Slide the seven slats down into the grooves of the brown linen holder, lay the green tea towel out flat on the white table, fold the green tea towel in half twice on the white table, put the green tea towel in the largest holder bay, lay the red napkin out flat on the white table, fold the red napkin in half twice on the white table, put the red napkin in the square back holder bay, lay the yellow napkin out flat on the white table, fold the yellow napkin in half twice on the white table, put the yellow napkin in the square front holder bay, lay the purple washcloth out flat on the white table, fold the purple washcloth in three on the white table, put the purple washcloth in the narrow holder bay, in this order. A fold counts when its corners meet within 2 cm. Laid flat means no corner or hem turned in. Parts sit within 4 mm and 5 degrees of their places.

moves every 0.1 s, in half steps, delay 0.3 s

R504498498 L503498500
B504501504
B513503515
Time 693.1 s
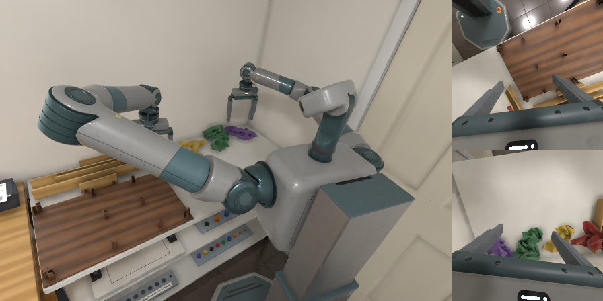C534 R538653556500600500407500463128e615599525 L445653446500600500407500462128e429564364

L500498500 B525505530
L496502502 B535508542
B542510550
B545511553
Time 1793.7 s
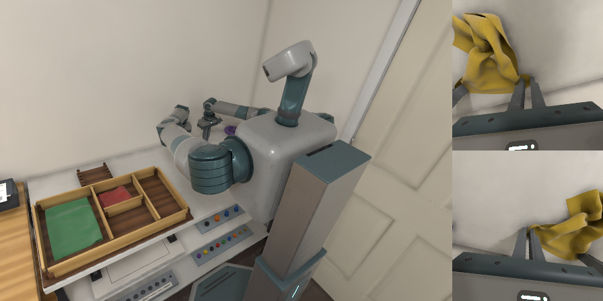C534 R492715586495600506428500431007e570639543 L450714566489597521411500454014e460631467

R500490497 L500486497504500495500
R500490497 L498488496504500495510
R500492497 L500488497504500495500
R500492497 L500490497504500495504
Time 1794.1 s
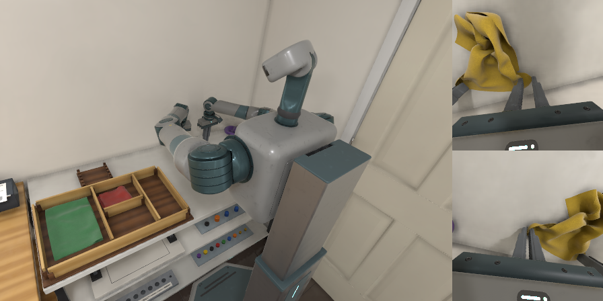C534 R492713586495600506428500431007e571638543 L450712566490597521411501454022e459630467

R500492497 L500492497
L500494497502500497500
hold
hold
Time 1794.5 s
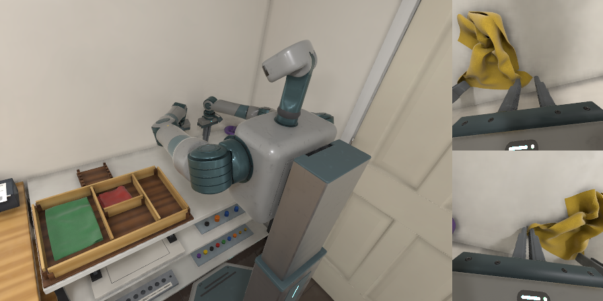C534 R492712586495600506428500431007e571638544 L450710566493597523411504454036e456630465

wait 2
L498498496
L498502496
L495506496498500499500
L497512498
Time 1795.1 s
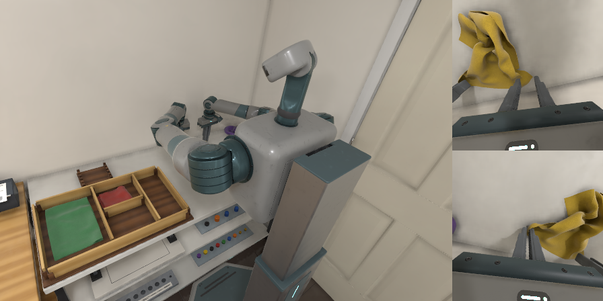C534 R492712586495600506428500431007e571638544 L450710567494597524412506454036e456630465

L497514498
L498514496
L499512494
L499508494
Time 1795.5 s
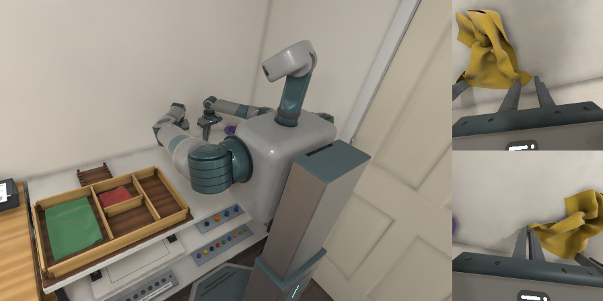C534 R492712586495600506428500431007e571638544 L449711567494597523412506454036e458630466

L499504494
L499500494
hold
L499500494501500498503
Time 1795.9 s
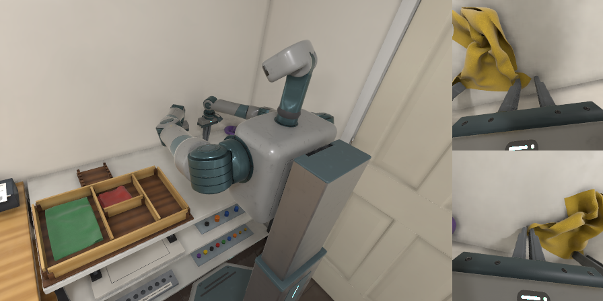C534 R492712586495600506428500431007e571638544 L449714567494597523412506454036e460631467

L499502494501500498503
L498502493501500498493
hold
L499502494
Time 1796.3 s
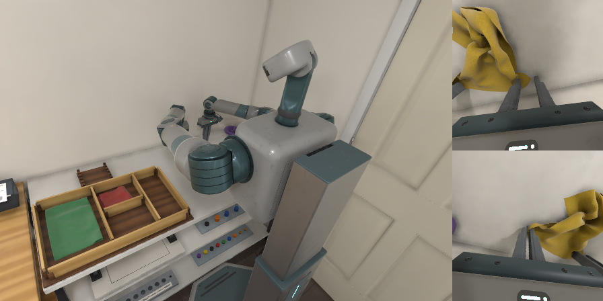C534 R492712586495600506428500431007e571638544 L449714567494597523412506454036e461631467

hold
L501502496502500501495
hold
L504502495501500498497
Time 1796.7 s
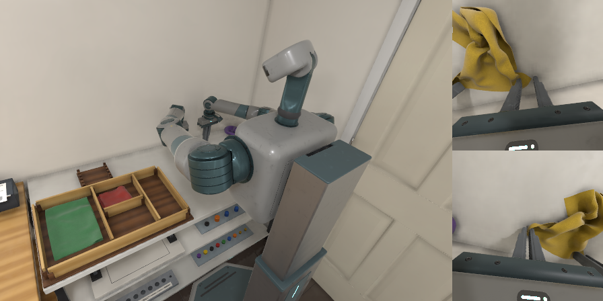C534 R492712586495600506428500431007e571638544 L448714567495597523412506454030e461631467

L504502495501500498490
L505502496501500498497
hold
hold
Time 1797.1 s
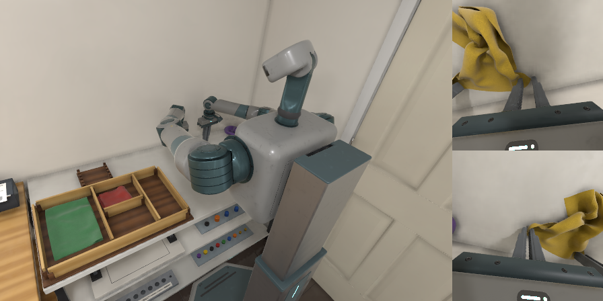C534 R492712586495600506428500431007e571638544 L448714567494597523412505453023e460631467

L502502494501500498495
hold
L504502495
hold
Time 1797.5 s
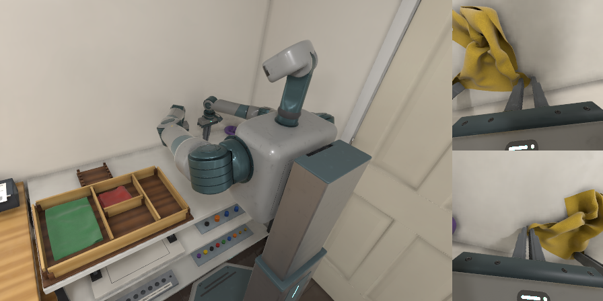C534 R492712586495600506428500431007e571638544 L449714567494597523412506453020e461631467

hold
hold
L505502496501500498494
hold
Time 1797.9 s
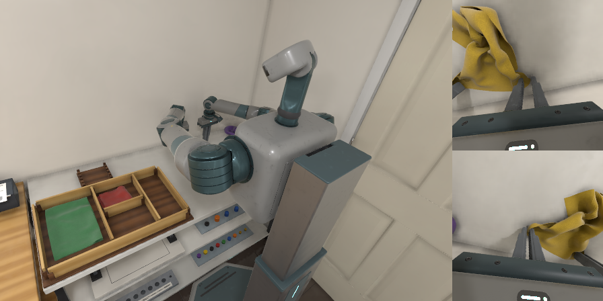C534 R492712586495600506428500431007e571638544 L448714567494597523412506453015e461631467

hold
hold
L504502495500500500497
L505502496500500500505
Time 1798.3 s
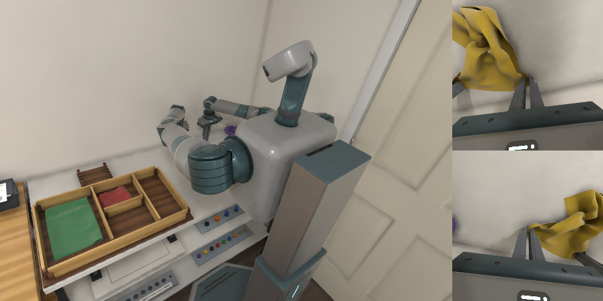C534 R492712586495600506428500431007e571638544 L448714567494597523412506453010e461631467

hold
hold
hold
L502502494501500498495
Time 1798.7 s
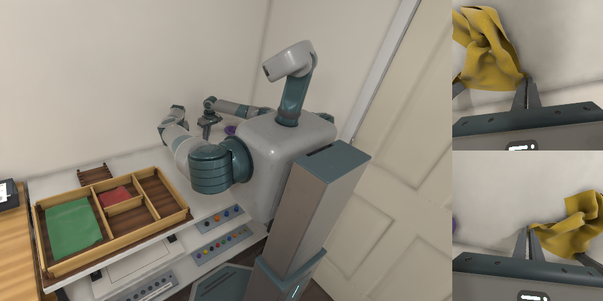C534 R492712586495600506428500431007e571638544 L449714567494597523412506454004e461631468

hold
hold
hold
hold
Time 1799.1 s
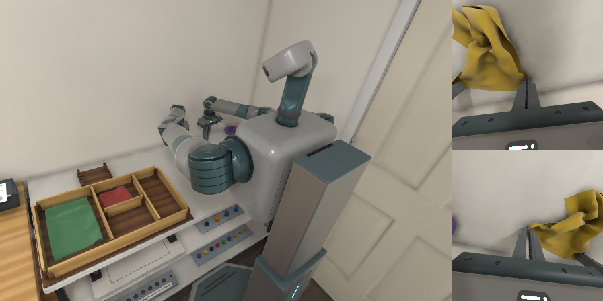C534 R492712586495600506428500431007e571638544 L449714568495597523412506454002e462631468

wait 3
R500494497e494490501 L502500491
R500486497e494482501 L502492491e508488503
R501474498e494472501 L500478493e509476504
R501460496e494464498 L500460493e509462504
R501446496e494454498 L502444494e506452505
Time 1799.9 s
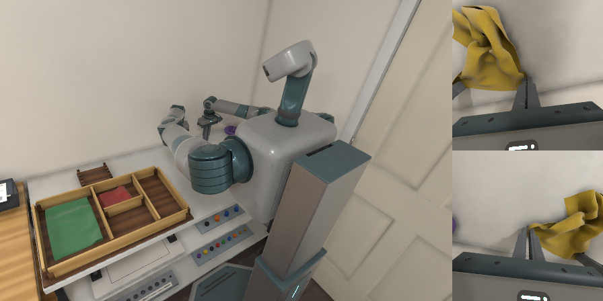C534 R492712586495600506428500431007e571637544 L449714568495597524412507454002e461631468

R501440496e491450498 L503440492e505448504
R501444496e490450497 L500442493e509448504
R501448496e490452497 L500446493e512450504
R500448497e490452497 L500446493e514450505
